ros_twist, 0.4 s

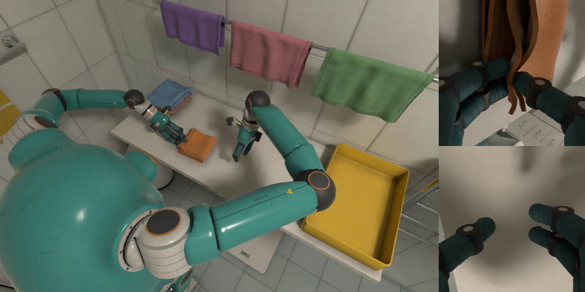R 442 -155 938, -18 9 -98, 98 7 -17, 30, tips 0 -24 146, 12 23 147, -12 23 147. L 395 87 898, 16 -72 -67, 14 -66 74, 1, tips 0 9 144, 12 -10 146, -12 -9 146. Base. Camera -14 -412 1667, 48 37 -79, 58 -81 -2

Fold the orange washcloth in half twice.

right_twist: {linear: {x: 0.000, y: 0.000, z: 0.000}, angular: {x: 0.00, y: 0.00, z: 0.00}}
right_gripper: {position: 0.030}
right_thumb: {thumb_x: 0.000, thumb_y: 0.000, thumb_z: 0.000}
right_index: {index_x: 0.000, index_y: 0.000, index_z: 0.000}
right_middle: {middle_x: 0.000, middle_y: 0.000, middle_z: 0.000}
left_twist: {linear: {x: -0.001, y: 0.002, z: 0.012}, angular: {x: 0.00, y: 0.00, z: 0.00}}
left_gripper: {position: 0.017}
left_thumb: {thumb_x: 0.000, thumb_y: 0.036, thumb_z: 0.009}
left_index: {index_x: 0.000, index_y: -0.029, index_z: 0.006}
left_middle: {middle_x: 0.000, middle_y: -0.033, middle_z: 0.007}
cmd_vel: {linear: {x: 0.000, y: 0.000}, angular: {z: 0.000}}
